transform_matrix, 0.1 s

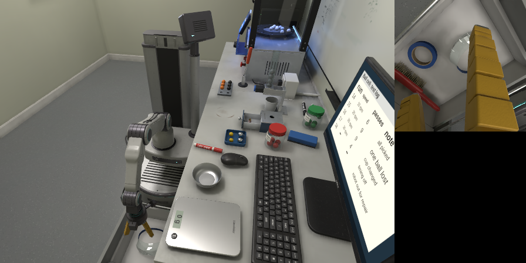R 557 41 370, 0 0 -100, -39 -92 0, 101. Camera 1029 416 1397, -76 -16 -63, -20 98 0
matrix: 0.922 -0.387 0.003 0.557 -0.387 -0.922 -0.001 0.041 0.003 -0.001 -1.000 0.370; gripper: 0.101

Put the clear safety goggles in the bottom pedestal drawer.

matrix: 0.922 -0.386 0.000 0.557 -0.386 -0.922 -0.002 0.041 0.001 0.001 -1.000 0.386
